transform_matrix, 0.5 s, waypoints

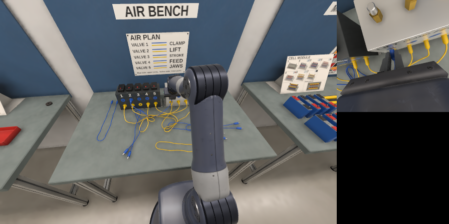R 679 47 109, 49 0 -87, -1 -100 0, 13. Base. Camera 19 145 657, 69 -8 -72, -11 -99 0
matrix: 0.873 -0.015 0.488 0.679 -0.015 -1.000 -0.004 0.047 0.488 -0.004 -0.873 0.109; gripper: 0.013
base: 0.000 0.000 0.000

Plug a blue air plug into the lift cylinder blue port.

matrix: 0.864 -0.028 0.502 0.686 -0.027 -1.000 -0.011 0.046 0.502 -0.004 -0.865 0.109; gripper: 0.000
